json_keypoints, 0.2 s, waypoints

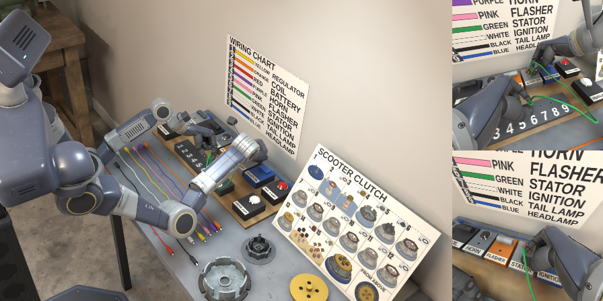R 697 -64 80, -2 54 -84, 100 1 -2, 0, tips 14 36 125, 16 59 126, 7 43 67, -10 42 60, -21 41 54. L 585 -12 82, -1 -55 -84, -100 -1 3, 1, tips 14 -35 124, 16 -58 126, 7 -44 68, -10 -42 60, -21 -40 54. Base. Camera -101 -1022 1114, 46 62 -63, 82 -57 4
{"right": {"points": [700.1, -129.2, 180.8, 687.4, -64.4, 80.1, 707.5, -64.2, 79.7], "thumb": [14.3, 36.0, 124.8], "index": [16.5, 58.5, 126.5], "middle": [6.6, 43.5, 67.1], "ring": [-10.0, 42.0, 59.6], "little": [-21.3, 40.7, 54.1]}, "left": {"points": [586.9, 54.0, 182.7, 574.9, -11.8, 82.6, 595.5, -11.6, 82.0], "thumb": [13.8, -35.5, 124.4], "index": [16.1, -57.8, 125.8], "middle": [6.5, -44.2, 68.0], "ring": [-10.1, -41.7, 59.9], "little": [-21.2, -40.0, 54.4]}, "base": [0.0, 0.0, 0.000]}

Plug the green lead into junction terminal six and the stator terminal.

{"right": {"points": [698.9, -129.0, 178.0, 686.7, -64.1, 77.4, 707.1, -63.8, 77.1], "thumb": [15.4, 41.4, 122.9], "index": [16.7, 52.1, 124.4], "middle": [6.6, 43.5, 67.2], "ring": [-10.1, 41.9, 58.9], "little": [-21.0, 40.7, 53.7]}, "left": {"points": [587.6, 54.2, 180.0, 575.7, -11.6, 79.9, 595.9, -11.4, 79.3], "thumb": [14.6, -43.1, 122.8], "index": [17.0, -50.6, 123.9], "middle": [6.4, -44.2, 67.3], "ring": [-10.2, -41.7, 59.9], "little": [-20.8, -40.0, 54.5]}, "base": [-0.2, 0.3, 0.000]}
